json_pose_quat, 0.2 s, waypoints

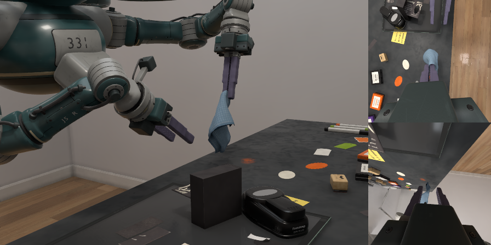R 334 68 107, 0 81 -58, -100 -2 -2, 36. L 352 240 175, 8 -36 -93, -99 -15 -3, 2. Camera 826 -584 300, -58 79 -20, 81 59 -3
{"right": {"position": [0.334, 0.068, 0.107], "rotation": [0.326, -0.638, 0.620, 0.319], "gripper": 0.036}, "left": {"position": [0.352, 0.240, 0.175], "rotation": [0.113, 0.743, -0.641, 0.153], "gripper": 0.002}}

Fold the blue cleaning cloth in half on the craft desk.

{"right": {"position": [0.334, 0.065, 0.103], "rotation": [0.325, -0.627, 0.627, 0.327]}, "left": {"position": [0.352, 0.241, 0.192], "rotation": [0.086, 0.725, -0.676, 0.098], "gripper": 0.000}}
